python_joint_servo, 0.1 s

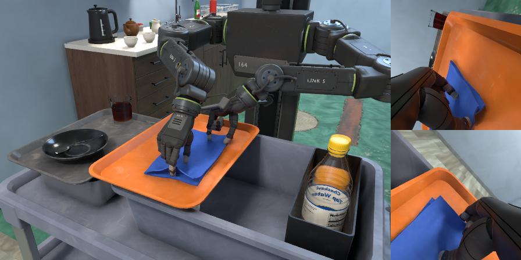R joints 91 3 -98 52 65 -63 54, 690 6 918, -2 -4 -100, 100 3 -2, 28, tips 13 11 105, 12 68 105, 5 36 63, -8 34 55, -18 33 50. L joints 79 40 -85 111 67 -46 -25, 527 26 917, 50 0 -86, 0 100 -1, 20, tips 13 -16 104, 12 -62 105, 5 -37 62, -8 -34 55, -17 -33 50. Torso joints 664. Camera 1193 320 1291, -79 -43 -43, -48 88 0
right.servo_j([1.583, 0.058, -1.703, 0.899, 1.142, -1.093, 0.942])
right.gripper.move(0.028)
right.move_thumb(0.013, 0.011, 0.105)
right.move_index(0.012, 0.068, 0.105)
right.move_middle(0.005, 0.036, 0.063)
right.move_ring(-0.008, 0.034, 0.055)
right.move_little(-0.018, 0.033, 0.050)
left.servo_j([1.374, 0.702, -1.482, 1.929, 1.173, -0.802, -0.431])
left.gripper.move(0.020)
left.move_thumb(0.013, -0.016, 0.104)
left.move_index(0.012, -0.062, 0.105)
left.move_middle(0.005, -0.037, 0.062)
left.move_ring(-0.008, -0.034, 0.055)
left.move_little(-0.017, -0.033, 0.050)
torso.move(0.664)

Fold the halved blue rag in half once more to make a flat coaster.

right.servo_j([1.572, 0.051, -1.705, 0.884, 1.137, -1.084, 0.938])
right.move_thumb(0.013, 0.011, 0.104)
left.servo_j([1.372, 0.701, -1.482, 1.925, 1.174, -0.799, -0.434])
left.gripper.move(0.021)
left.move_thumb(0.014, -0.016, 0.105)
